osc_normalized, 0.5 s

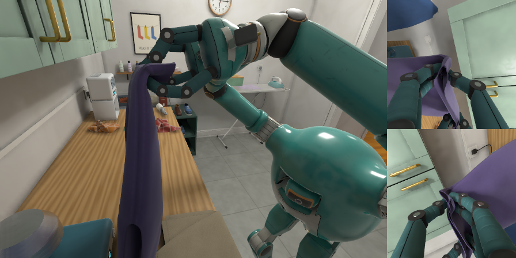R 637 -130 1378, 97 -15 -21, -15 34 -93, 0, tips 0 -11 146, 12 3 146, -12 4 146. L 666 -11 1400, 97 -15 -21, 15 -33 93, 0, tips 0 -6 141, 12 -22 146, -12 -21 145. Base. Camera 728 252 1433, -42 -79 -44, -89 45 3

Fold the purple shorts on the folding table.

[-0.059, 0.194, -0.162, -0.099, 0.074, 0.022, 1.00, 0.000, 0.000, 0.000, 0.000, 0.000, 0.000, 0.000, 0.000, 0.000, -0.044, 0.182, -0.206, -0.081, 0.050, 0.004, 1.00, 0.000, 0.000, 0.000, 0.000, 0.000, 0.000, 0.000, 0.000, 0.000, 0.000, 0.000, 0.000]
